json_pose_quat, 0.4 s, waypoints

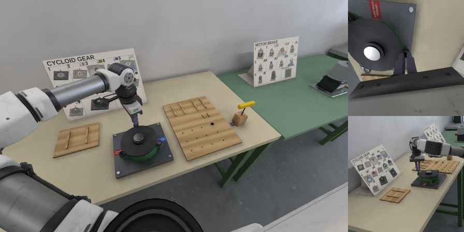R 696 -7 78, 0 0 -100, 96 29 0, 8. Base. Camera 246 -27 536, 66 -24 -72, -34 -94 0
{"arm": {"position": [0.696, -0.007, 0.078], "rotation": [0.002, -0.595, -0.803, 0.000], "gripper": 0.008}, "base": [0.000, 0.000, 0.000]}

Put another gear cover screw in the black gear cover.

{"arm": {"position": [0.696, -0.007, 0.073], "rotation": [0.001, -0.596, -0.803, -0.001], "gripper": 0.000}}
